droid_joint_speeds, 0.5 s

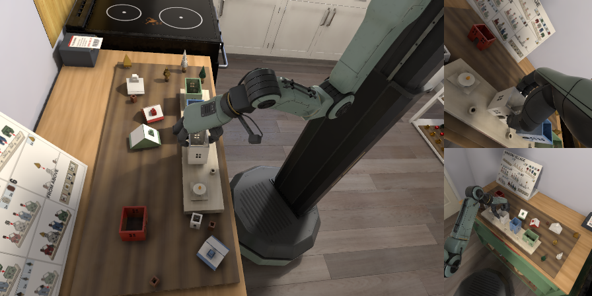R joints 0 -3 122 -26 -88 13, 512 -83 116, -11 -24 -97, 92 -40 0, 52, tips 19 19 149, 31 90 150, 8 90 150, -13 51 68. Torso joints 755. Base. Camera 765 324 695, -41 -47 -78, -86 49 15

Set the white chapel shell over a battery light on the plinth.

[-0.01, 0.00, -0.02, -0.02, 0.01, 0.00, 0.68, 0.000, 0.000, 0.000, 0.000, 0.000, 0.000, 0.000, 0.000, 0.000, 0.000, 0.000, 0.000, 0.000, 0.000, 0.000, 0.000]
